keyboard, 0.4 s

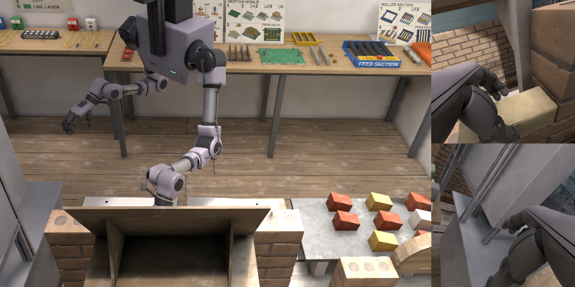R -589 1105 1443, -21 94 -27, -57 -34 -75, 96, tips 15 -12 123, 26 105 124, 5 106 125, -16 106 122, -40 102 103. L -211 1098 825, -42 90 -8, -2 8 100, 55, tips 15 -9 125, 23 -78 126, 5 -79 126, -14 -79 122, -35 -80 109. Base. Camera 1297, 2 63 78, 100 -3 0

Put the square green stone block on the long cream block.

L> a11 r25 w41 k4 e13 l5 z20 thumb 0 8 0 index 1 -13 0 middle 0 -13 0 ring -1 -13 0 little -2 -8 0
